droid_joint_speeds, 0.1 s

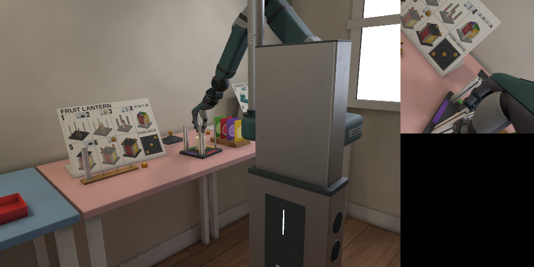R joints -93 31 117 -5 2, 17 537 134, -2 -1 -100, -3 100 0, 15, tips 15 29 125, 21 58 126, 4 60 125. Torso joints 691. Base. Camera -881 -428 437, 66 71 -24, 72 -69 -4

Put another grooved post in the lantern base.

[0.00, 0.00, 0.02, -0.02, 0.00, 1.00, 0.000, 0.000, 0.000, 0.000, 0.000, 0.000, 0.000, 0.000, 0.000, 0.000, 0.000, 0.000, 0.00]
